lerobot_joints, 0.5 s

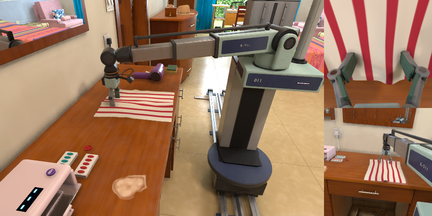R joints 74 86 170 166 0 -86 -168, 269 -761 8, 0 1 -100, 100 7 0, 78. Torso joints 587. Base. Camera 1110 -388 505, -85 -13 -52, -16 99 1
{"j1.pos": 74.0, "j2.pos": 85.5, "j3.pos": 170.3, "j4.pos": 166.0, "j5.pos": 0.3, "j6.pos": -85.9, "j7.pos": -168.2, "grip.pos": 81, "t1.pos": 587.3, "forward.pos": 0.0, "left.pos": 0.0, "turn_left.pos": 0.0}

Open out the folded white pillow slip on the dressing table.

{"j1.pos": 74.7, "j2.pos": 85.5, "j3.pos": 187.4, "j4.pos": 183.1, "j5.pos": -0.1, "j6.pos": -85.5, "j7.pos": -168.8, "grip.pos": 80, "t1.pos": 587.0, "forward.pos": -0.2, "left.pos": 0.0, "turn_left.pos": 0.0}
